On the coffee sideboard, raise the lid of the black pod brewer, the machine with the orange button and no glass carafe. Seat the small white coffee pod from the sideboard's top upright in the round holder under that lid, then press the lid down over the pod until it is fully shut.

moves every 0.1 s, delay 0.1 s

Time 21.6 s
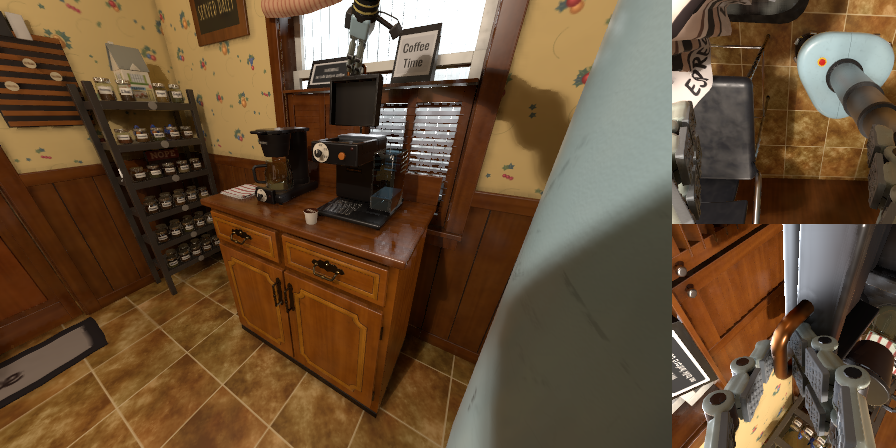C527 R517468461492572569460561432012e549435347 L417500181500600500552500585104e452417114

R504501508502501499500
R500500500500500500500
R500501500501501500500
R500501501
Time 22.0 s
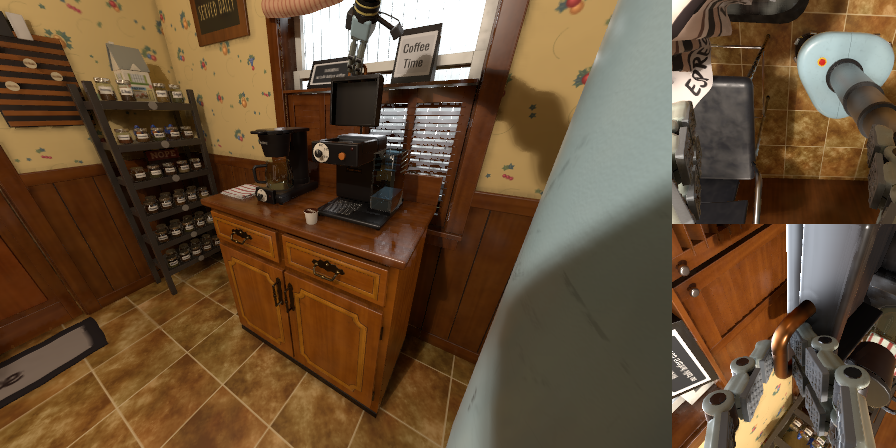C527 R517468461492572569460561432012e549435347 L417500181500600500552500585104e452417114

hold
R500501501
hold
R500501501501502500515
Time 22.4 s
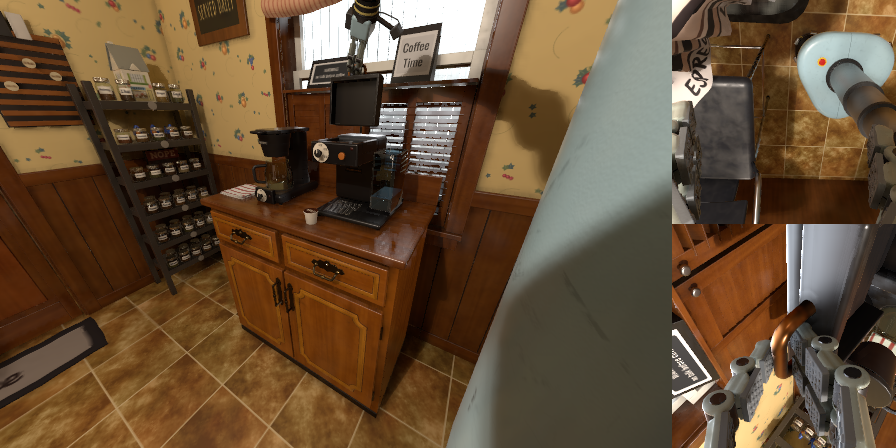C527 R517468461492571570460562432012e549435347 L417500181500600500552500585104e451417114

R500501501501502499505
hold
hold
hold
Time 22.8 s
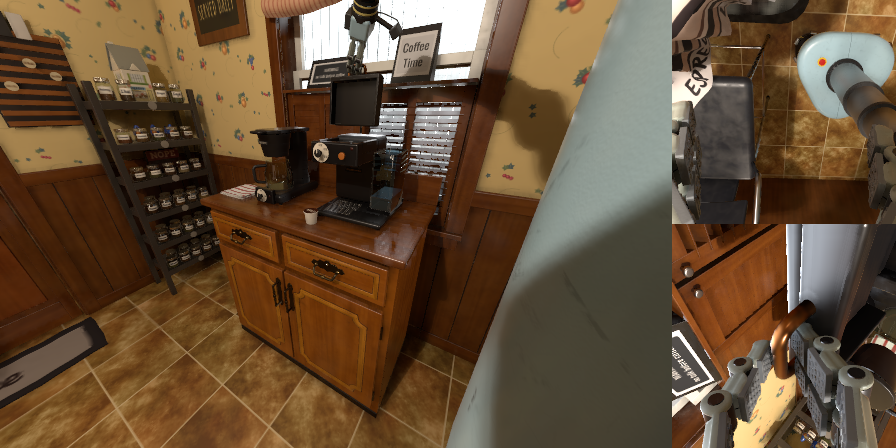C527 R517468461493571570460563433016e549435347 L417500181500600500552500585104e452417114

R500499499
R501497497
R501495494
R502493493500500500503
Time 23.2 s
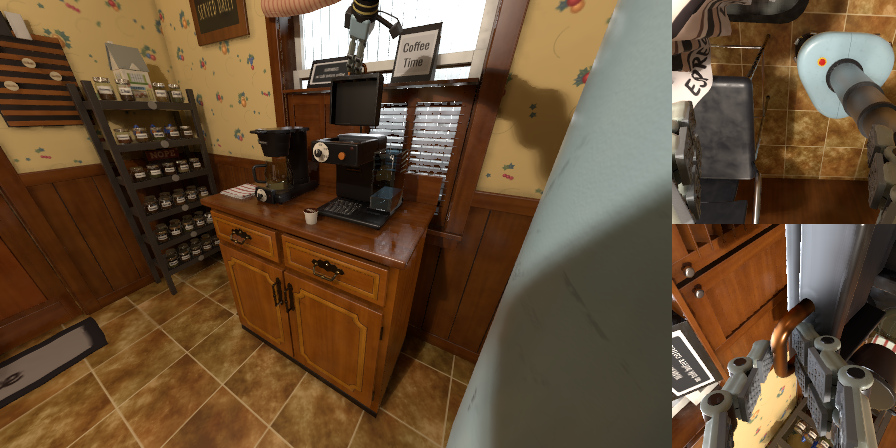C527 R517467460494571570460563433017e551434346 L417500181500600500552500585104e452417114

R501492492
R500492492500500500505
R500493491
R501492489500500500504
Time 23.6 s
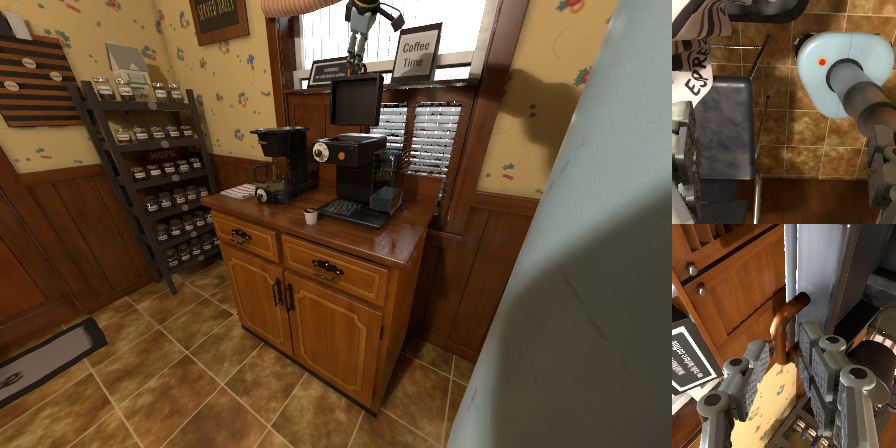C527 R517464457494571570460563433023e554432345 L417500181500600500552500585104e452417114

R501492488
R500491488500499500503
R498494489500498498500
R497497490500496495503
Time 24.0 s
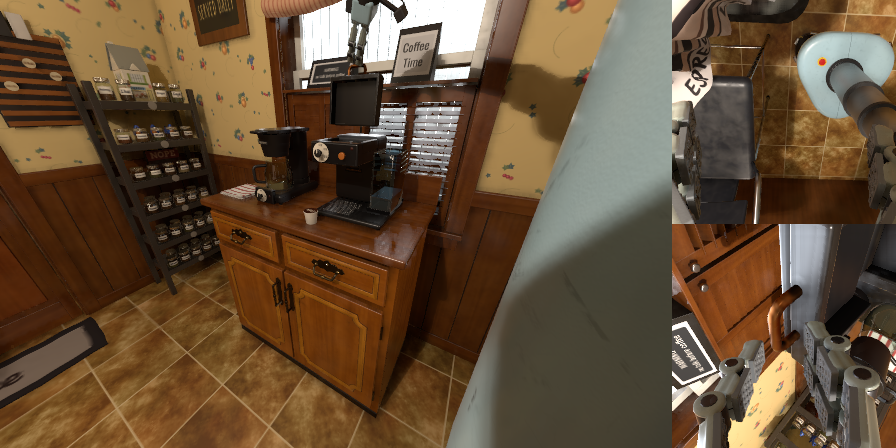C527 R517461452493571570461563433030e559430343 L417500181500600500552500585104e451417114

R496500492500493491500
R495500493500490488503
R495500492501489486500
R495500492501489486504
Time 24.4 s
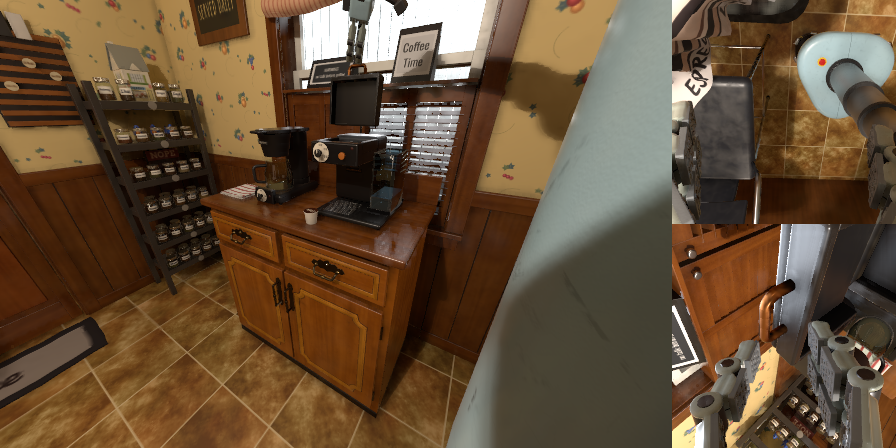C527 R515461449496571570480568430035e560429342 L417500181500600500552500585104e452417114

R496500492501489486500
R496500492501489485503
R495501492501488485500
R495501492501488485504
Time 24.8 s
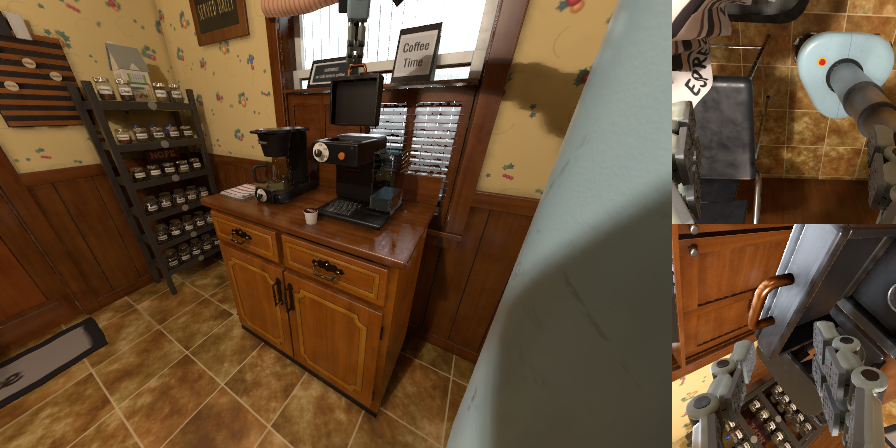C527 R513462446499570571506571430042e560428341 L417500181500600500552500585104e452417114

R495501492501488485500
R495501493501488485504
R495502493501488485500
R495503493501488485503
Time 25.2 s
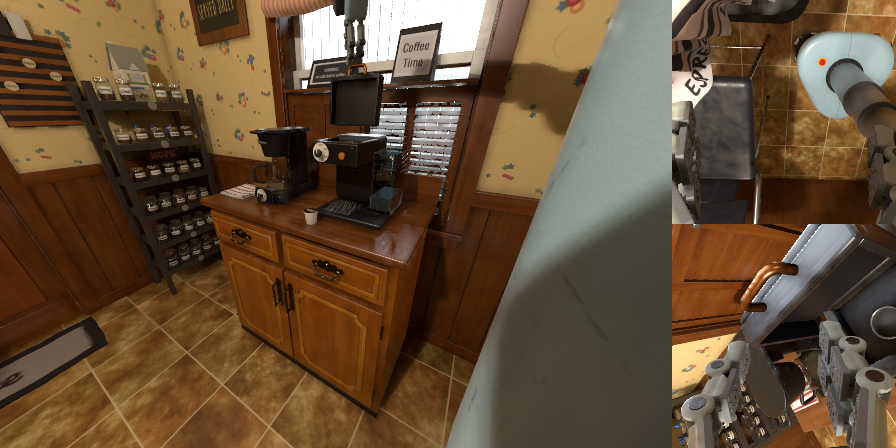C527 R511462443502569572534568434050e560427340 L417500181500600500552500585104e452417114

R495503493501489485500
R495503494501489485504
R495504494501488485500
R495505494501488485503
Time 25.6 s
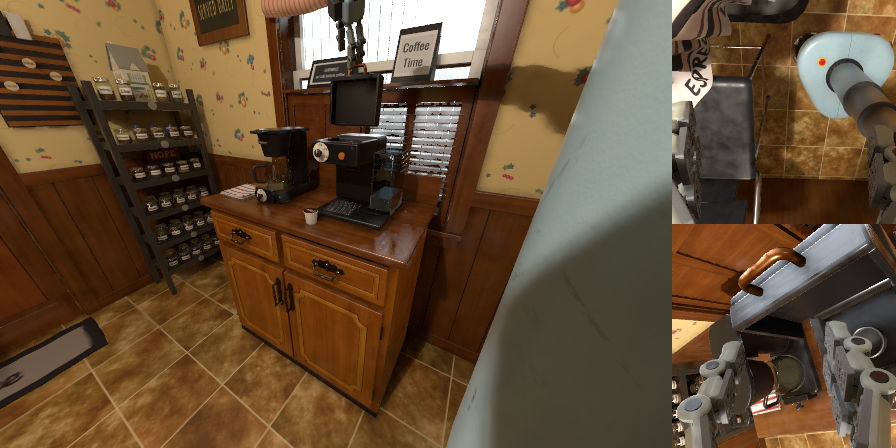C527 R509464440505567574558559443056e560426339 L417500181500600500552500585104e452417114

R495505494501488486500
R495506495501489486503
R495506496501489486500
R495508496501489486503
